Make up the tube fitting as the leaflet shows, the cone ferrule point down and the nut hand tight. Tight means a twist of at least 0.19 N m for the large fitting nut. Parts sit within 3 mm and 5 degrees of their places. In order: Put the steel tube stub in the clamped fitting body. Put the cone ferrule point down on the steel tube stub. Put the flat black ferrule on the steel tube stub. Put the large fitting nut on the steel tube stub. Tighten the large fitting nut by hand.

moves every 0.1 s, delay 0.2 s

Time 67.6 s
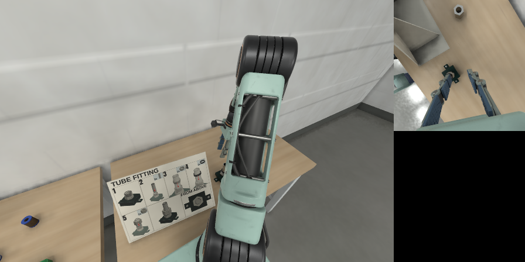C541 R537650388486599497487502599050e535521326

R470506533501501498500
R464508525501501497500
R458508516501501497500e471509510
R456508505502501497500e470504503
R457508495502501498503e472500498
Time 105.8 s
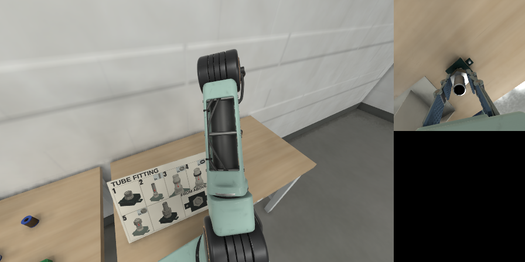C541 R544675370500600501598501481041e516529335

R499499498499529500500
hold
R499499498499501500500
hold
hold
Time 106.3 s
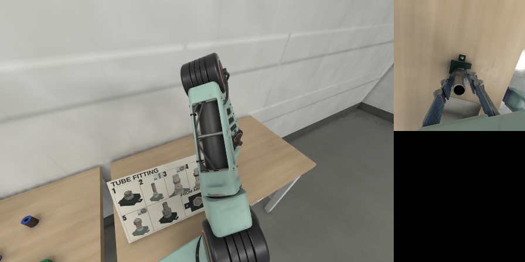C541 R544674370500600501580501440041e509531336

R499499498499499500514
hold
hold
hold
R500501501500496500500
R499501500500478500500
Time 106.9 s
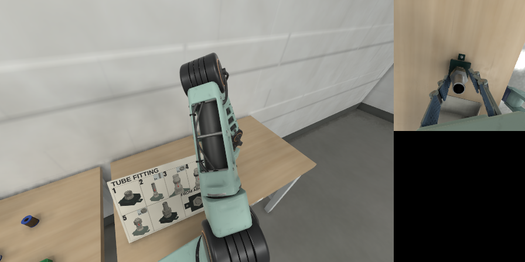C541 R544674369500600500580500440055e509531336

R499500500500459500500
R500500499500450500500
R501500500500449500500
R500500500500449500500
R500500500500450500500
